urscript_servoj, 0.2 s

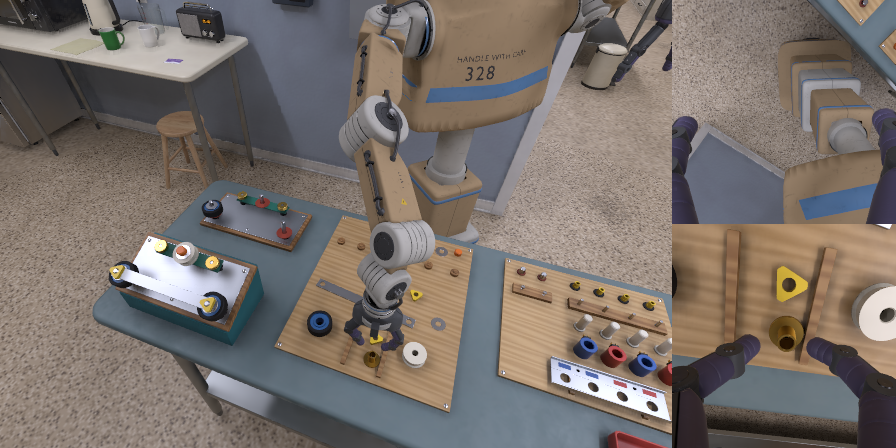R joints 79 34 -117 35 -62 21 44, 454 -481 946, -1 1 -100, 58 81 0, 34, tips 0 -26 146, 0 25 147. L joints 149 28 -104 116 -81 53 -94, 283 200 1341, 0 0 -100, 0 -100 0, 126, tips 0 75 146, 0 -74 147. Torso joints 675. Base. Camera 753 -685 1653, -65 26 -71, 37 93 0
servoj([1.3821, 0.5957, -2.0504, 0.6136, -1.0872, 0.3751, 0.7656]) # right
rq_move(186) # right
set_thumb([0.000, -0.026, 0.146]) # right
set_index([0.000, 0.025, 0.147]) # right
servoj([2.5970, 0.4822, -1.8072, 2.0249, -1.4121, 0.9179, -1.6335]) # left
rq_move(0) # left
set_thumb([0.000, 0.075, 0.146]) # left
set_index([0.000, -0.074, 0.147]) # left
set_torso([0.675])
set_base([0.000, 0.000, 0.0000])

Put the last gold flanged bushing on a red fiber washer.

servoj([1.3372, 0.5013, -2.1668, 0.4276, -1.0214, 0.5217, 0.7588]) # right
set_thumb([0.000, -0.026, 0.147]) # right
set_index([0.000, 0.026, 0.147]) # right
servoj([2.5913, 0.4856, -1.8032, 2.0349, -1.4063, 0.9130, -1.6215]) # left
set_torso([0.677])
set_base([0.000, 0.000, 0.0004])
